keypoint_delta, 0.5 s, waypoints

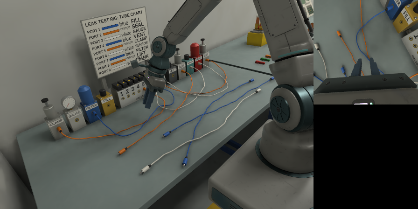R -89 407 680, -40 91 -13, -32 0 95, 23. Base. Camera 1353, -6 52 85, 99 12 0

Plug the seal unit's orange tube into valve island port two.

R413514386538499472506500453 B500500500
